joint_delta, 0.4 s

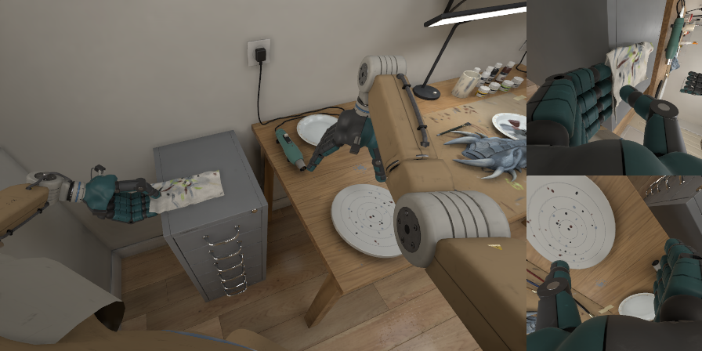R joints 65 -10 45 4 -104 -65, 638 23 166, 0 0 -100, 0 100 0, 156, tips 0 -96 181, 43 93 184, 14 93 184, -14 93 184, -43 93 184. L joints -11 57 57 -51 66 -108, 372 572 14, 58 -58 -57, 40 -41 82, 13, tips 0 23 180, 43 -15 183, 14 -15 183, -14 -15 183, -43 -15 183. Torso joints 533. Camera 94 39 678, 60 27 -75, 42 -91 0

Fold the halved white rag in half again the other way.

L500500500500500500487t500492500i500508500m500508500r500508500l500508500
